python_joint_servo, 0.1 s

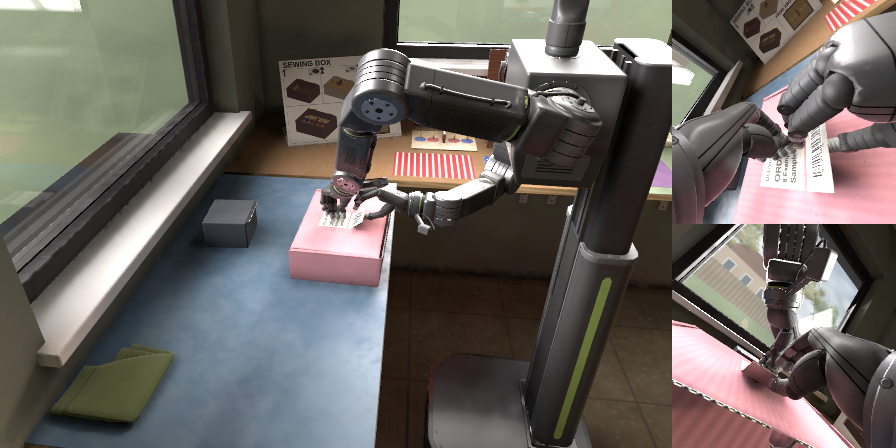R joints -2 13 -56 111 98 61 -95, 434 -7 109, 82 0 -57, 57 -9 82, 18, tips 13 23 105, 18 53 105, 3 53 105, -11 54 102, -23 56 92. L joints 108 10 -147 102 -10 -9 125, 483 -13 89, 3 -5 -100, -47 88 -5, 0, tips 11 -56 95, 17 -34 102, 3 -38 102, -10 -42 102, -23 -44 91. Torso joints 729. Base. Camera 295 1093 753, 15 -84 -52, -98 -17 -1
right.servo_j([-0.035, 0.233, -0.985, 1.939, 1.714, 1.071, -1.654])
right.gripper.move(0.018)
right.move_thumb(0.013, 0.023, 0.105)
right.move_index(0.018, 0.053, 0.105)
right.move_middle(0.003, 0.053, 0.105)
right.move_ring(-0.011, 0.054, 0.102)
right.move_little(-0.023, 0.056, 0.092)
left.servo_j([1.894, 0.176, -2.564, 1.774, -0.182, -0.152, 2.178])
left.gripper.move(0.000)
left.move_thumb(0.011, -0.056, 0.095)
left.move_index(0.017, -0.034, 0.102)
left.move_middle(0.003, -0.038, 0.102)
left.move_ring(-0.010, -0.042, 0.102)
left.move_little(-0.023, -0.044, 0.091)
torso.move(0.729)
base.move(0.000, 0.000, 0.000)

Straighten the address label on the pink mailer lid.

right.servo_j([-0.034, 0.232, -0.984, 1.939, 1.715, 1.071, -1.655])
right.move_index(0.017, 0.053, 0.105)
right.move_little(-0.024, 0.056, 0.092)
left.servo_j([1.875, 0.179, -2.563, 1.765, -0.188, -0.153, 2.172])
left.move_thumb(0.017, -0.070, 0.085)
left.move_index(0.015, -0.022, 0.095)
left.move_middle(0.004, -0.036, 0.100)
